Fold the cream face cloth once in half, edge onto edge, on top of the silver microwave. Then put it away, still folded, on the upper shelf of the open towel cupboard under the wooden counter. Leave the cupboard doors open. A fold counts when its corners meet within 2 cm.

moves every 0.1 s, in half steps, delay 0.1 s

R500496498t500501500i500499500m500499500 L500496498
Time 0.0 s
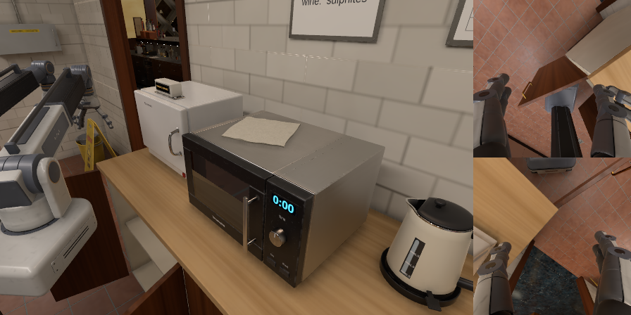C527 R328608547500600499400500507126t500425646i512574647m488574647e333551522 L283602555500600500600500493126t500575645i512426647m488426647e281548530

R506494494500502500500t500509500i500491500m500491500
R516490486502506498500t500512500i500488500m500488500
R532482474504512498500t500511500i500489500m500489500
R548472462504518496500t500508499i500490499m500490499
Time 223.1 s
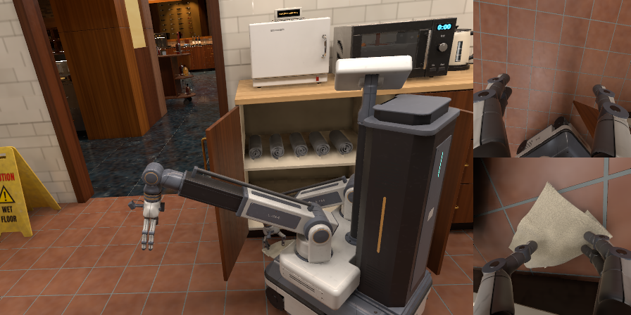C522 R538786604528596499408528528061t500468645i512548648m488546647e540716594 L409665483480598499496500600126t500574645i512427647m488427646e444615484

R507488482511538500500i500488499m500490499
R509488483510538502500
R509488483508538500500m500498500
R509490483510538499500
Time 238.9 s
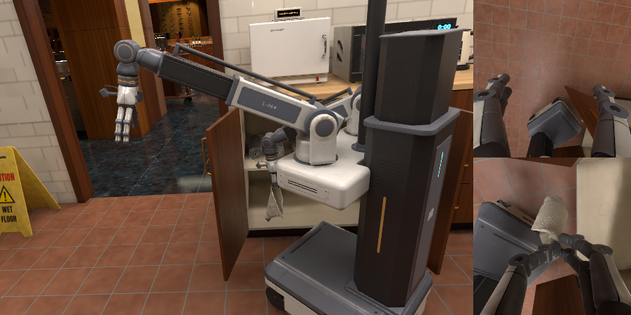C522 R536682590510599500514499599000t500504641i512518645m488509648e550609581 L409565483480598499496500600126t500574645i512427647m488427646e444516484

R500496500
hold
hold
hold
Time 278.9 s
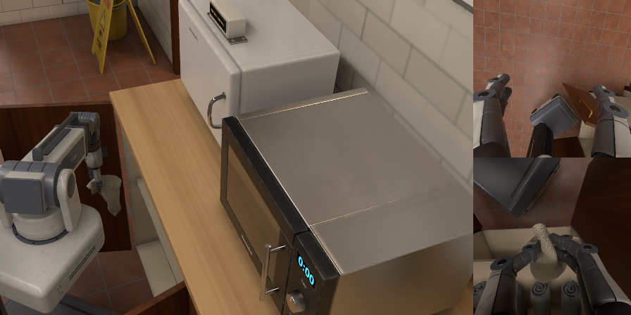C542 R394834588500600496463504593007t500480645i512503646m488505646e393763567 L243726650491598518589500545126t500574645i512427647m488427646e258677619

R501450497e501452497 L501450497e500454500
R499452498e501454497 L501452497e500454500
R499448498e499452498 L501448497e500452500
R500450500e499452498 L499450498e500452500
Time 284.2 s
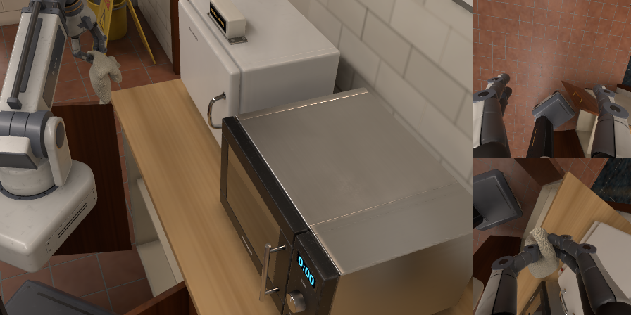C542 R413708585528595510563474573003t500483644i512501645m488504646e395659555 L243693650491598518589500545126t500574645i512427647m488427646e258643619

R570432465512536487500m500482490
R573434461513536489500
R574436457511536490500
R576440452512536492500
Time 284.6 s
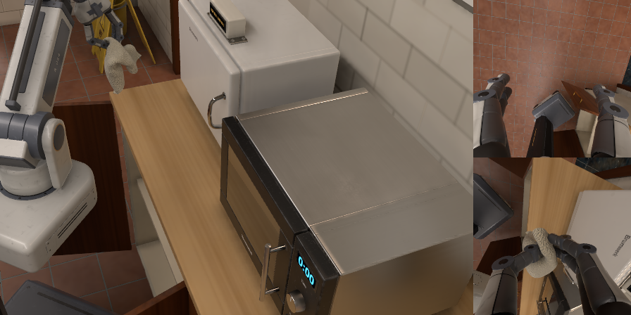C542 R428694578538592510577462552002t500483644i512501645m488504647e402650549 L243693650491598518589500545126t500574645i512427647m488427646e258643619

R578442449514536493500
R578444445514536493500
R579446442513536493500
R581448440513536495500
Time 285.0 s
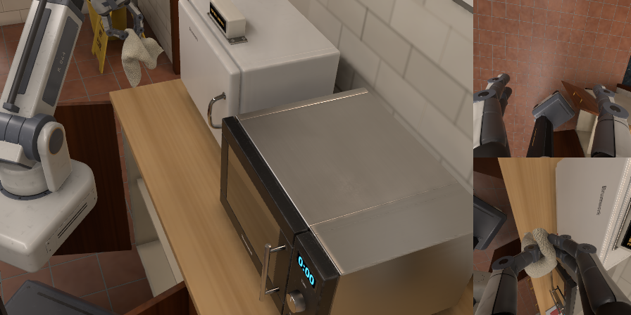C542 R444682567545589509585455527002t500483644i512501645m488504647e412642542 L243693650491598518589500545126t500574645i512427647m488427646e258643619

R580450438514536497500
R579452434515536499500
R580456432515536499500
R581458429515536499500
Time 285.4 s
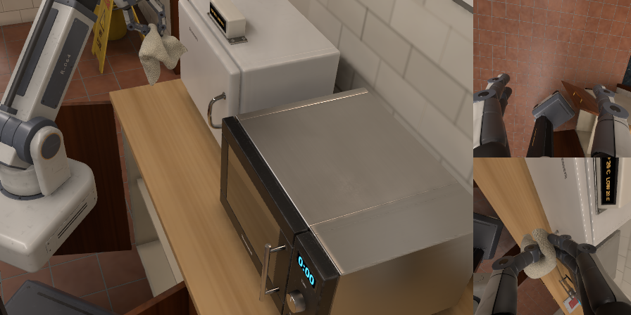C542 R461672554547588506588453500002t500484644i512501645m488504647e424634533 L243693650491598518589500545126t500574645i512427647m488427646e258643619

R580462427513536500500
R578462426513536502500
R578466426512536504500
R580468425512536504500
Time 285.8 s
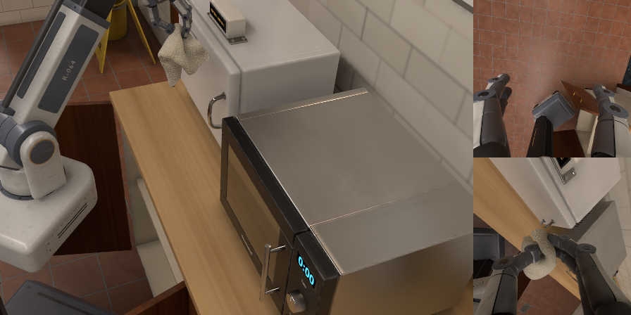C542 R477664538547588503585456472001t500484644i512500645m488504646e438627523 L243693650491598518589500545126t500574645i512427647m488427646e258643619

R581472423512536504500
R579474423512536504500
R579478423513536506500m500481490
R579480423513536506500
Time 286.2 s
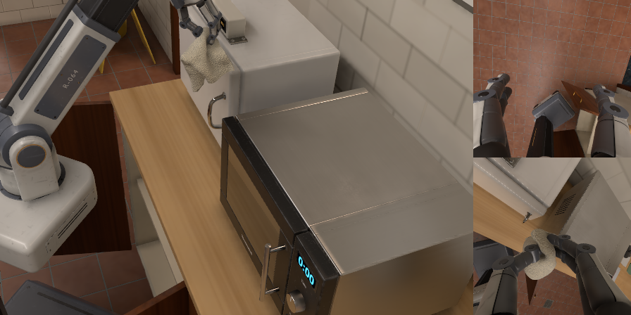C542 R494659522543590499577463448001t500484644i512500645m488504647e454621513 L243693650491598518589500545126t500574645i512427647m488427646e258643619

R581484423513536508500
R582488425512536509500
R580492427512536509500
R581496429512534509500
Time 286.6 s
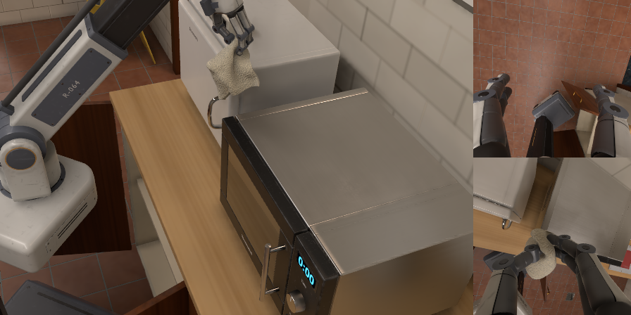C542 R511657506536593498562474426001t500484644i512500645m488504646e473616501 L243693650491598518589500545126t500574645i512427647m488427646e258643619

R582500431512534511500
R583504435512536511500
R582508439510536511500
R581512442510534511500
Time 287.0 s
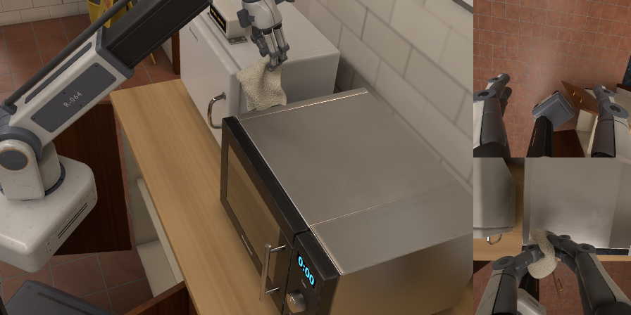C542 R528657492528596498543486411001t500484644i512499645m488504646e493614490 L243692650491598518589500545126t500574645i512427647m488427646e258643619

R575514448510530511500
R564514458510526509500
R545510471506520506500
R529506481503512503500
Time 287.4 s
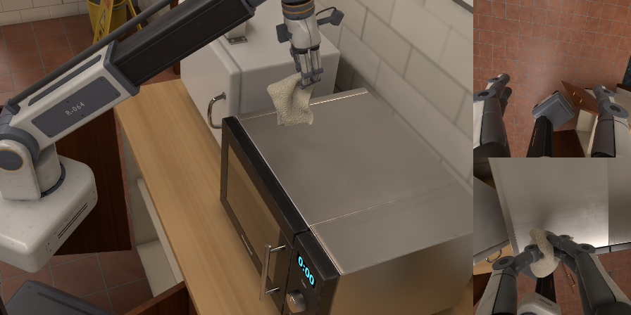C542 R542661482520598500524495403000t500484644i512499645m488503646e510614481 L243692650491598518589500545126t500574645i512427647m488427646e258643619

R514502491503506501500
hold
hold
hold
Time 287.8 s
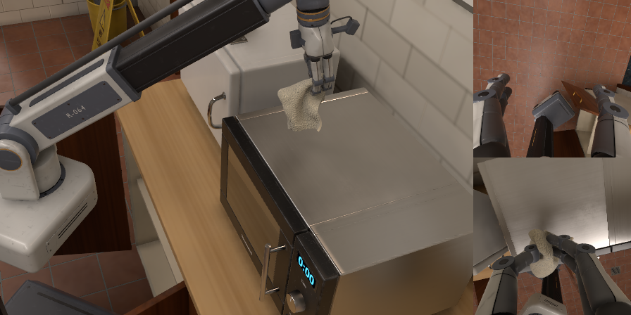C542 R545662481519598501520497402000t500484644i512499645m488503646e512614480 L243692650491598518589500545126t500574645i512427647m488427646e258643619

hold
R500498500
hold
hold
hold
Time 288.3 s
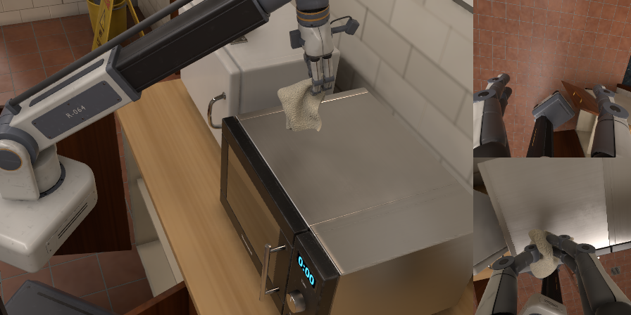C542 R545662481519598501521497402000t500484644i512499645m488503646e512614480 L243692650491598518589500545126t500574645i512427647m488427646e258643619

hold
hold
hold
R503504497
R507514495
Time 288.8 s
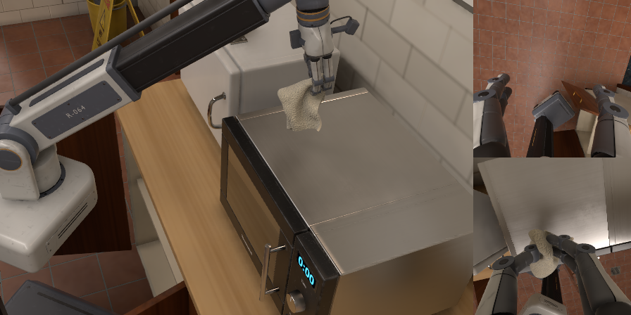C542 R546662481519598501521497402000t500484644i512499645m488503646e513615480 L243692650491598518589500545126t500574645i512427647m488427646e258643619

R514526491
R519536489
R527546486
R531552485
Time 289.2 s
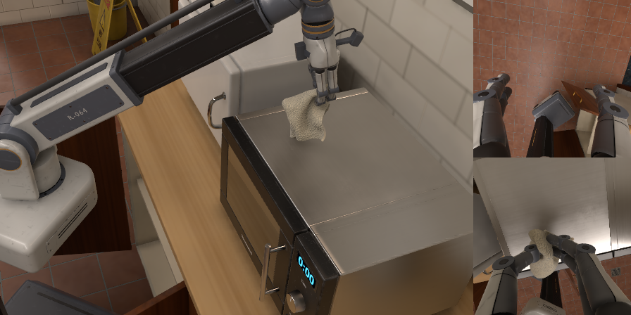C542 R550670479519598501521497402000t500484644i512499645m488503646e516621478 L243692650491598518589500545126t500574645i512427647m488427646e258643619

R533552484499500498500
R533552484
R532550482499502496500
R532546482
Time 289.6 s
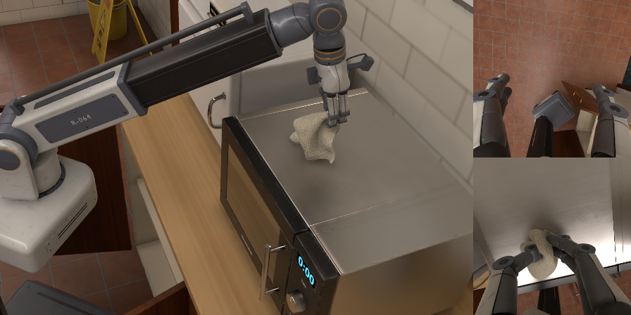C542 R557681475520598500520496402000t500484644i512499645m488503646e521631476 L243692650491598518589500545126t500574645i512427647m488427646e258643619

R530544483499500496500
R527540486499500496500
R523538488499500496500
R519534489501500496500
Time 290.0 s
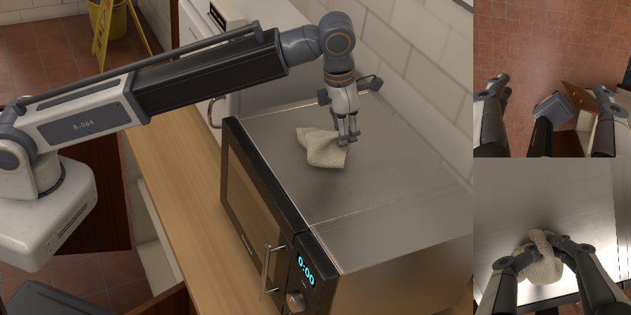C542 R563690472522598499520495402000t500484644i512499645m488503646e526639474 L243692650491598518589500545126t500574645i512427647m488427646e258643619

R514528491
R511520494
R505514496499500498500
R503508497
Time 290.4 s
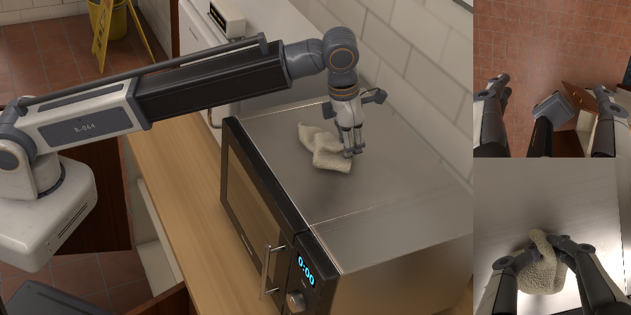C542 R565695471524597499520495402000t500484644i512499645m488503646e527644473 L243692650491598518589500545126t500574645i512427647m488427646e258643619

R501504497
hold
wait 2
Rt500516493i500491494m500486492
Rt500504498i500507500m500502498
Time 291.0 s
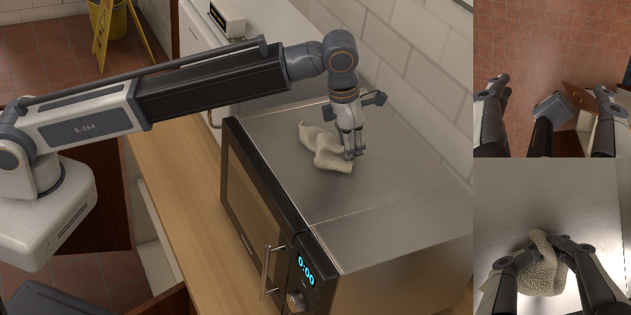C542 R565696471524597499520494402000t500484644i512499645m488503646e527644472 L243693650491598518589500545126t500574645i512427647m488427646e258643619

Rt500489501i500524502m500521500
Rt500484502i500528502m500524500
Rt500481502i500529501m500527500
Rt500485501i500516500m500522499
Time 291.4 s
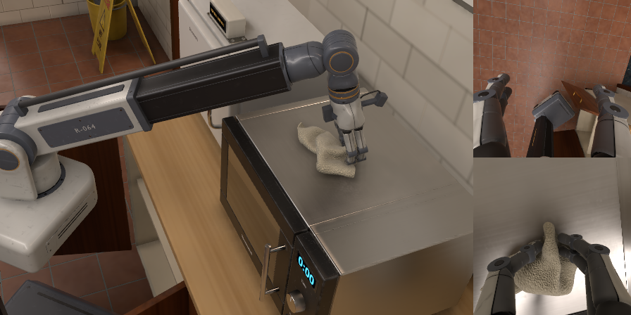C542 R565696471524597499520494402036t500471645i512525647m488524646e527644472 L243692650491598518589500545126t500574645i512427647m488427646e258643619

Rt500493501i500507500m500517499
Rt500500501i500501500
Rt500508499i500494499m500495500
Rt500521494i500485496m500481498
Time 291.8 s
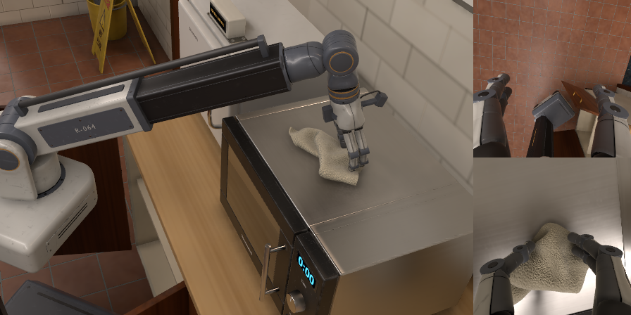C542 R565696471524597499520494402051t500467646i512531646m488539645e527644473 L243692650491598518589500545126t500574645i512427647m488427646e258643619

Rt500531489i500476493m500471495
Rt500526490i500479494m500474494
Rt500513496i500487497m500484497
Rt500500503i500496501m500495501
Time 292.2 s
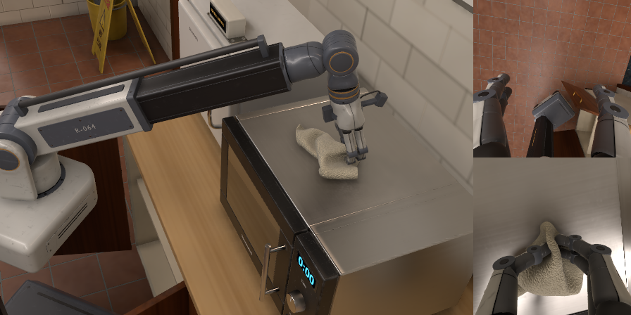C542 R565696471524597499520494402002t500493637i512511641m488513642e527644472 L243692650491598518589500545126t500574645i512427647m488427646e258643619

Rt500495505i500501503m500500503
Rt500494505i500502503m500501502
hold
Rt500497502m500501501
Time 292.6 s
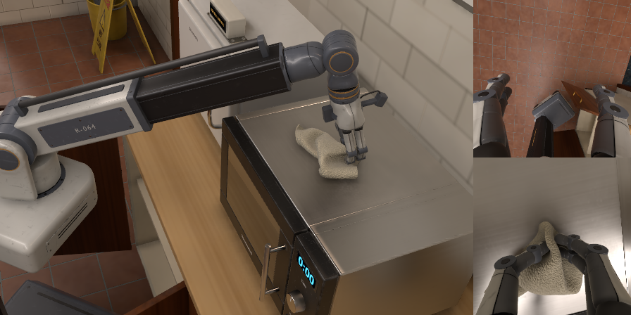C542 R565696471524597499520494402010t500486643i512513645m488514645e527644472 L243692650491598518589500545126t500574645i512427647m488427646e258643619

Rt500498501i500501501
R500496500t500497501m500502501
R498488501499500498500t500497501i500501501m500501501
R497478499m500501501
R496464499500500494500
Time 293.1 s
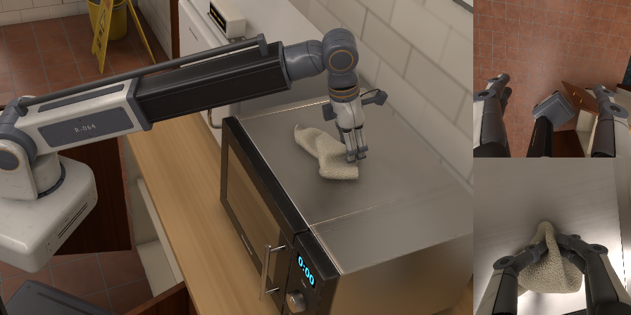C542 R565694471525597499520494402014t500484644i512514646m488516646e526643473 L243692650491598518589500545126t500574645i512427647m488427646e258643619

R494450500499500492500m500501500
R483436500499500492500t500499501i500501500
R470430500
R453430498
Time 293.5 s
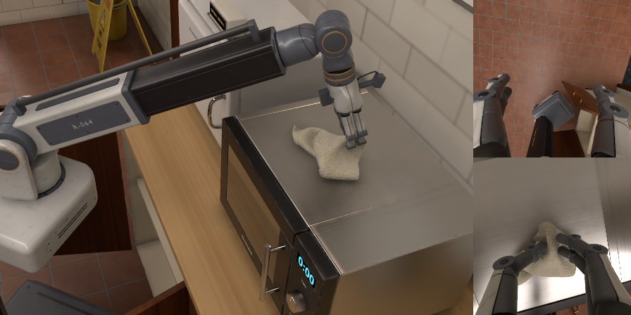C542 R562682471530596498520492402016t500483645i512514646m488516646e521633473 L243692650491598518589500545126t500574645i512427647m488427646e258643619

R437434497501500502500
R425438497500500506500t500492500i500510500m500508500
R420444496501500508500t500486500i500516500m500515500
R446464498
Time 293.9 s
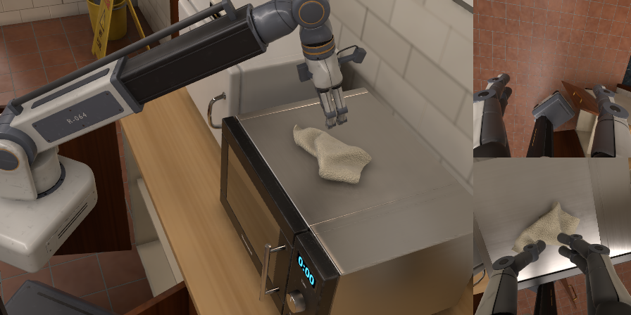C542 R548669471527596499520493402028t500476645i512521646m488522646e509622473 L243692650491598518589500545126t500574645i512427647m488427646e258643619

hold
hold
R496504508499496503500t500498500i500502500
R489508517499492504500t500497500i500503500m500502500
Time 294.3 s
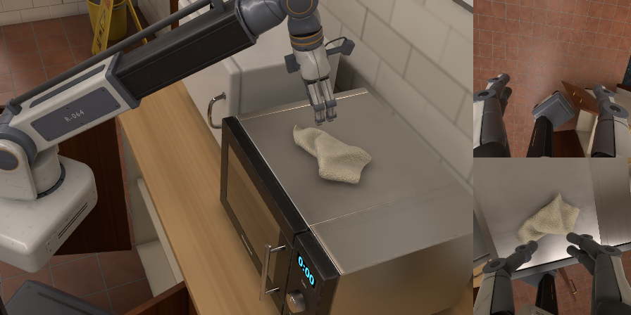C542 R545668471526597499521493402045t500468645i512530646m488531646e507621473 L243692650491598518589500545126t500574645i512427647m488427646e258643619

R482514532498486507500
R477522544497478510500
R472532554496472512500
R470536559496470514500
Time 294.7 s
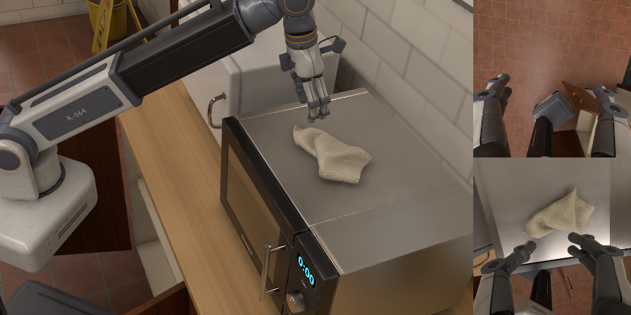C542 R540673480519598500535493407049t500466645i512533646m488532646e506625480 L243692650491598518589500545126t500574645i512427647m488427646e258643619

R472538559496470514500
R476540553498472511500
R481538543499476509500
R485532535498482507500
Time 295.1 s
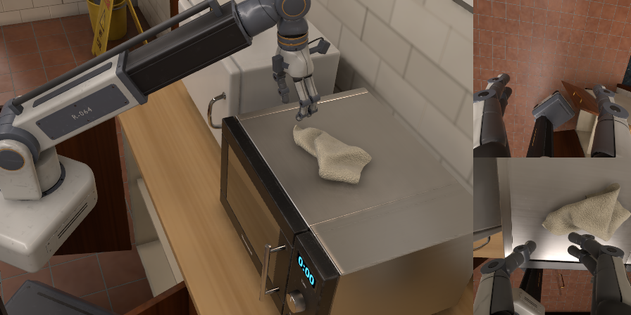C542 R535681491511599501554495416050t500466645i512533646m488533646e506632489 L243692650491598518589500545126t500574645i512427647m488427646e258643619

R489522523499486504500
R493514515499490503500
R498506505
hold
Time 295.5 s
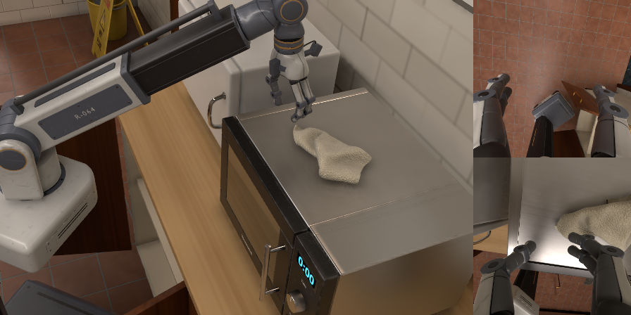C542 R533685495509600501560495420050t500466645i512533646m488533646e506635492 L243692650491598518589500545126t500574645i512427647m488427646e258643619

R499498498
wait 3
R503500497501504502500t500502500i500499500m500499500
R509502495501508502500t500509498i500494499m500494499
R516506492501514502500t500504499i500498500m500498500
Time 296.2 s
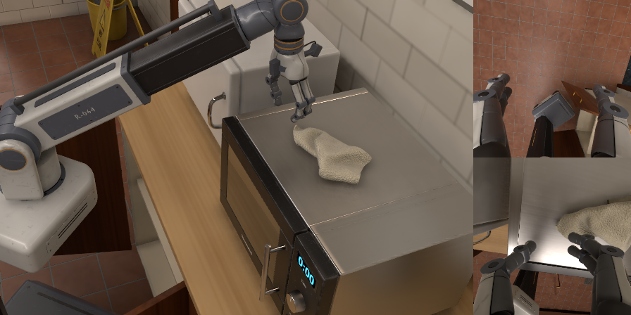C542 R534685495508600501558496419049t500467645i512533646m488532646e507635492 L243693650491598518589500545126t500574645i512427647m488427646e258643619

R521508488501518504500t500499501i500500501m500500501
R523512486502520506500t500496501i500502501m500502501
R521518486500520506500
R514522491499516504500
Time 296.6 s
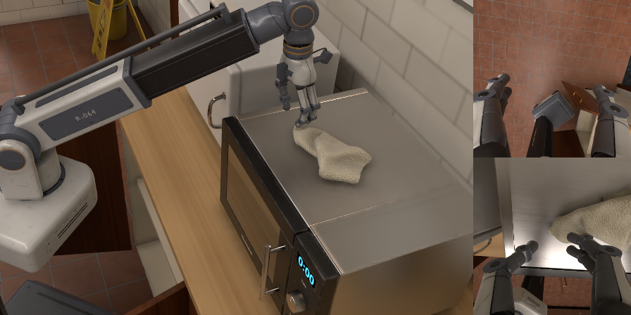C542 R538688493505600501548498412046t500468645i512531647m488531647e513637490 L243692650491598518589500545126t500574645i512427647m488427646e258643619

R509524495499510504500
R503524497499506504500
R501520497499504504500
R499514498501502504500
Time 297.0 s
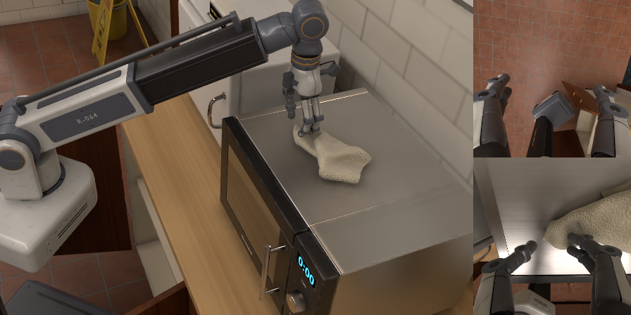C542 R540693492501600500541499409047t500468645i512531647m488531647e516642490 L243692650491598518589500545126t500574645i512427647m488427646e258643619

R499508498501502502500
R499504498
hold
hold
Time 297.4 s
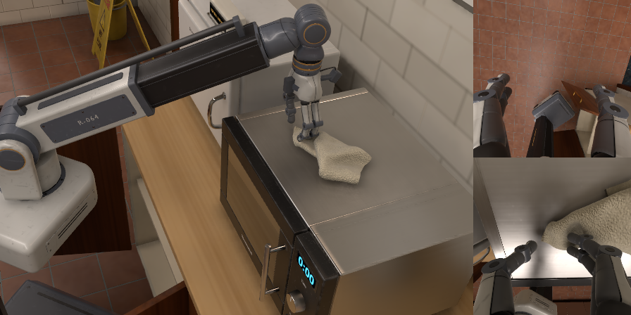C542 R540695491500600500540500408047t500468645i512531647m488531647e516643489 L243692650491598518589500545126t500574645i512427647m488427646e258643619

hold
R500500500
R500506500
R500510500
R497510499
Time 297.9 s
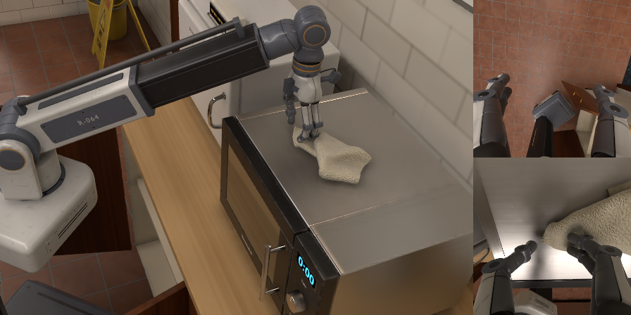C542 R540697492500600500540500408047t500468645i512531647m488531647e516644490 L243692650491598518589500545126t500574645i512427647m488427646e258643619

R497508499
R499510498
R500512500
R500498500
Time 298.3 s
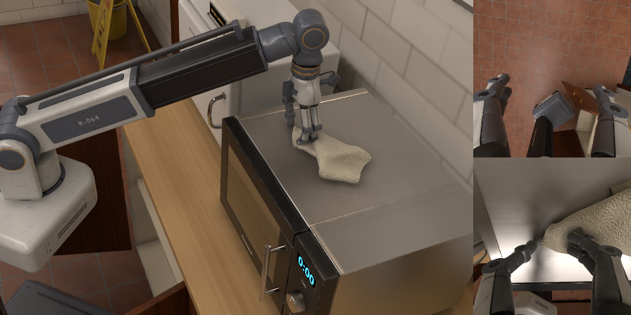C542 R540698491501600500540499408047t500468645i512531646m488531646e516645490 L243693650491598518589500545126t500574645i512427647m488427646e258643619

R500496500
hold
Rm500501501
hold
hold
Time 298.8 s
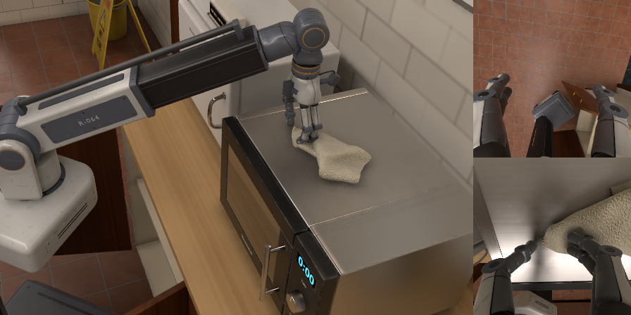C542 R540697491500600500540500408047t500468645i512531647m488531647e516645490 L243693650491598518589500545126t500574645i512427647m488427646e258643619

hold
R499502498
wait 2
Rt500504500i500496500m500496500
Rt500505500i500495500m500495500
Ri500495500m500495500
Rt500505500i500495500m500495500
R500500500t500505500i500495500m500495500
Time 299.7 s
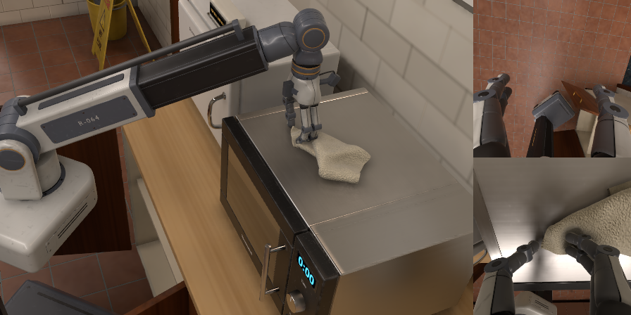C542 R540698491500600500540500408038t500472645i512527647m488527647e516645490 L243693650491598518589500545126t500574645i512427647m488427646e258643619

Rt500505500i500495500m500495500
Rt500505500i500495500m500495500
Rt500505500i500495500m500495500
Rt500505500i500495500m500495500
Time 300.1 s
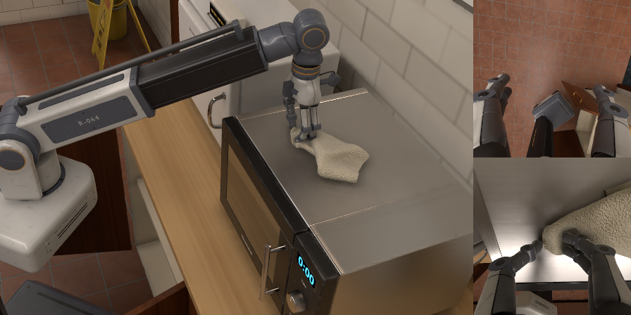C542 R540698491500600500540500408027t500478645i512522646m488522646e516645490 L243692650491598518589500545126t500574645i512427647m488427646e258643619

Rt500505500i500495500m500495500
Rt500505500i500495500m500495500
Rt500505500i500496500m500496500
Rt500505500i500496500m500496500
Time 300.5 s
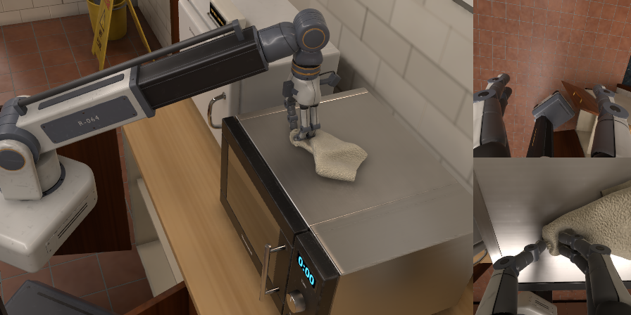C542 R540698491500600500540500408016t500484645i512516646m488516646e516645490 L243692650491598518589500545126t500574645i512427647m488427646e258643619

Rt500505500i500496500m500496500
Rt500505500i500496500m500496500
Rt500505500i500496500m500496500
Rt500505500i500495500m500496500
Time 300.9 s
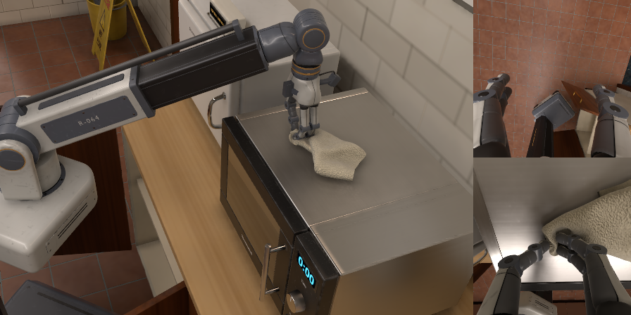C542 R540698491500600500540500408007t500489646i512513646m488513646e516645490 L243692650491598518589500545126t500574645i512427647m488427646e258643619

Rt500506500i500495500m500495500
Rt500507499i500495500m500495500
Rt500502499i500494500m500494500
Ri500493499m500498499
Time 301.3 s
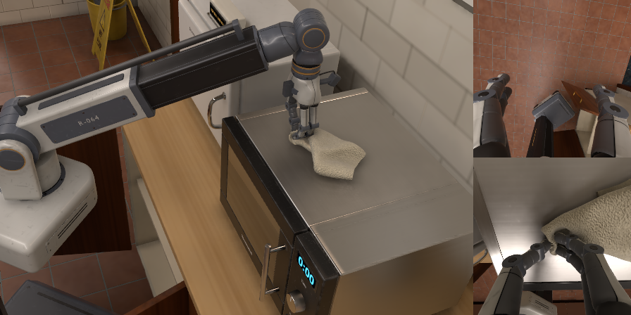C542 R540697491500600500540500408004t500490647i512511648m488512648e516645490 L243692650491598518589500545126t500574645i512427647m488427646e258643619

Rt500511496i500492497m500492497
Rt500525488i500484492m500484492
Rt500534479i500476486m500475487
Rt500535476i500473485m500473485
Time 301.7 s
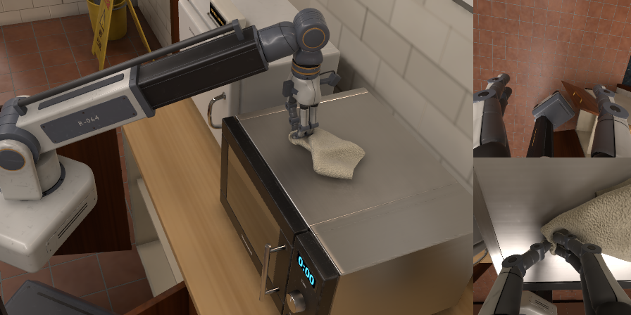C542 R540697492500600500540500408001t500492646i512509647m488510647e516645490 L243693650491598518589500545126t500574645i512427647m488427646e258643619

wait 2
Ri500474485
hold
Rt500504497i500491494m500489494
hold
Ri500490494
hold
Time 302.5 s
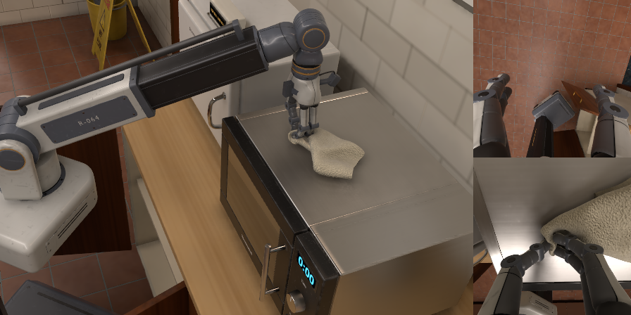C542 R540698491500600500540500408002t500489646i512508645m488508645e516645490 L243692650491598518589500545126t500574645i512427647m488427646e258643619

hold
Ri500491495
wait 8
R499494498
R501486497
R501476496501500497500
R502468493501500496500
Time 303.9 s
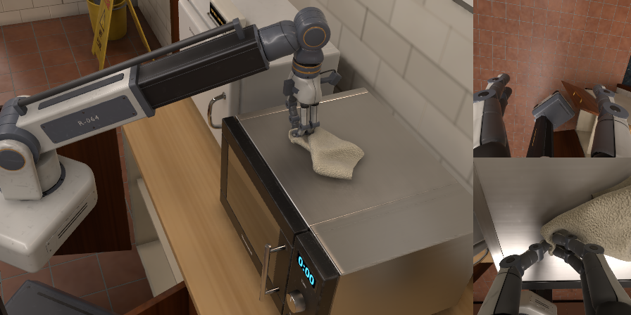C542 R540695491501600500540500408002t500489646i512508645m488507645e516643489 L243692650491598518589500545126t500574645i512427647m488427646e258643619

R501458491500500494500
R503450490499500492500
R504442488501500491500
R505438483500500489500
